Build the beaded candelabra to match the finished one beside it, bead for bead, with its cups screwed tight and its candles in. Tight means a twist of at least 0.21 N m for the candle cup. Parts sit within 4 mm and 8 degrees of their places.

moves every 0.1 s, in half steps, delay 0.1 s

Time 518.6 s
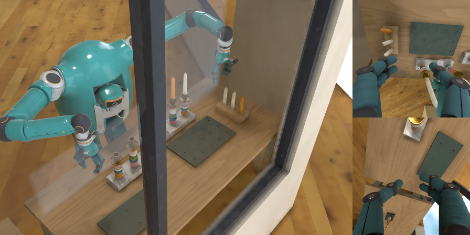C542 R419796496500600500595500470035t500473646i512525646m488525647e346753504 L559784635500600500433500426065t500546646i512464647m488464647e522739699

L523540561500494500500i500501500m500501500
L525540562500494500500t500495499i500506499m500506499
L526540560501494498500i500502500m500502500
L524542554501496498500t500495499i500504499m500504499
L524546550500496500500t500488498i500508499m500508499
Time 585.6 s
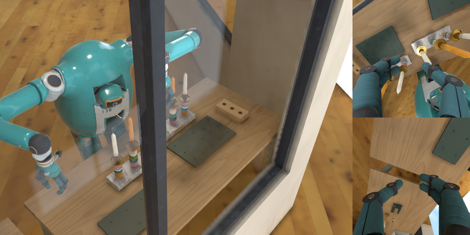C542 R388798473500600500595500470035t500473646i512525646m488525647e326748513 L488772567499600501406499465045t500532645i512469647m488469646e522730631

L573506492511474505500
L572510489513474506500e501506494
L570512490512474508500e496494491
L570512490513472509500
L567510491513474509500e489500477
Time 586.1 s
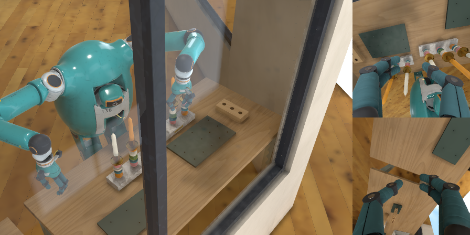C542 R388798472500600500595500470035t500473646i512525646m488525647e326749513 L508774565491599510417498444045t500532645i512469647m488469646e523731632

L561514490512476508500e487498473
L552506490509480504500
L537504494507486504500
L521504499504492502500
L511502501
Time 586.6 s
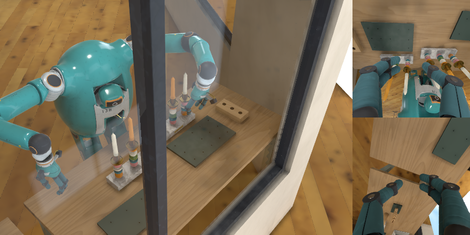C542 R388798472500600500595500470035t500473646i512525646m488525647e326748513 L523776563481597517431499428045t500532645i512469647m488469646e519732625

hold
L500500500
hold
E501498
E505484
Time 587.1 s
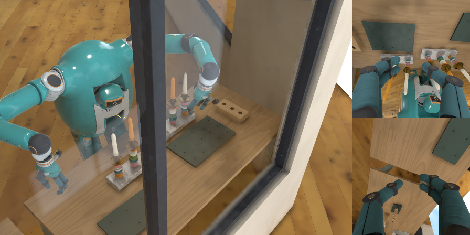C542 R388798472500600500595500470035t500473646i512525646m488525647e326748513 L525776563481597517432500427045t500532645i512469647m488469646e519732625

E512464
E516450
E515456
hold
hold
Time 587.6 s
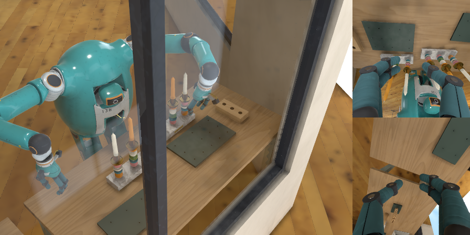C542 R388798472500600500595500470035t500473646i512525646m488525647e326748513 L525776563481597517432500427045t500532645i512469647m488469646e519732625

hold
hold
hold
hold
hold
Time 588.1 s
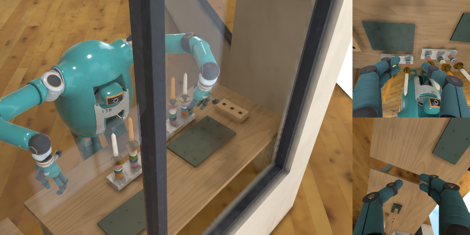C542 R388798472500600500595500470035t500473646i512525646m488525647e326748513 L525776563481597517432500427045t500532645i512469647m488469646e519732625

hold
hold
hold
hold
hold
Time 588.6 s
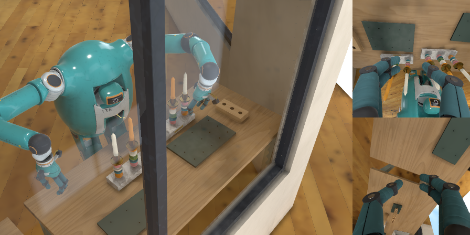C542 R388798472500600500595500470035t500473646i512525646m488525647e326748513 L525776563481597517432500427045t500532645i512469647m488469646e519732625

done
